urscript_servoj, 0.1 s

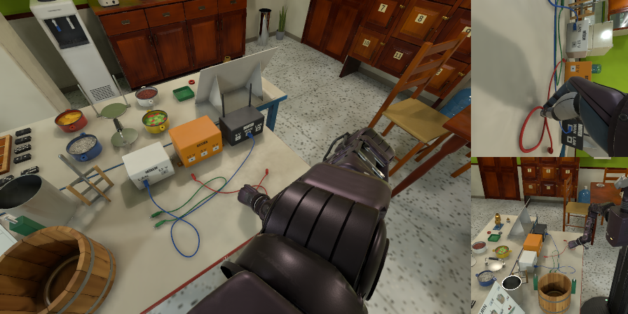R joints -16 71 -53 115 143 62 -111, 273 -379 20, 17 -62 -77, 96 27 0, 0, tips 13 33 106, 14 45 106, 6 38 53, -9 35 47, -19 35 43. Torso joints 751. Base. Head -52 51. Camera 96 -64 687, 39 -50 -78, -79 -61 0
servoj([-0.2856, 1.2426, -0.9170, 2.0060, 2.5002, 1.0780, -1.9315])
rq_move(255)
set_thumb([0.013, 0.033, 0.106])
set_index([0.014, 0.045, 0.106])
set_middle([0.006, 0.038, 0.053])
set_ring([-0.009, 0.035, 0.047])
set_little([-0.019, 0.035, 0.043])
set_torso([0.751])
set_base([0.000, 0.000, 0.0000])
set_head([-0.9121, 0.8871])

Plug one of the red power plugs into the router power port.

set_thumb([0.014, 0.046, 0.101])
set_index([0.015, 0.033, 0.102])
set_ring([-0.009, 0.036, 0.047])
set_little([-0.018, 0.035, 0.044])
set_base([0.000, 0.000, 0.0005])
set_head([-0.9108, 0.8870])
